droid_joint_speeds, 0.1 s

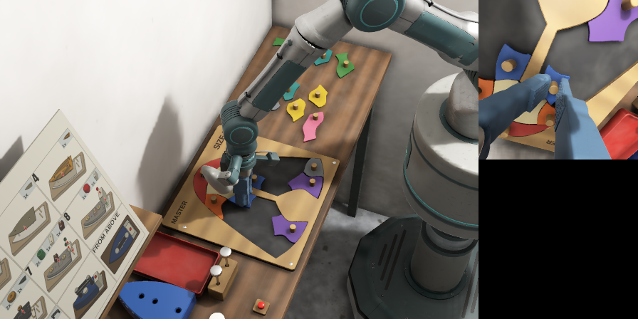R joints -37 45 97 7 36 20, 489 365 34, -2 7 -100, -20 98 8, 13. Torso joints 173. Camera 76 1197 1336, 28 -56 -78, -92 -39 -5

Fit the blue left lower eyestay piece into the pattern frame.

[0.02, 0.02, -0.04, 0.01, 0.09, -0.02, 0.90, 0.000]
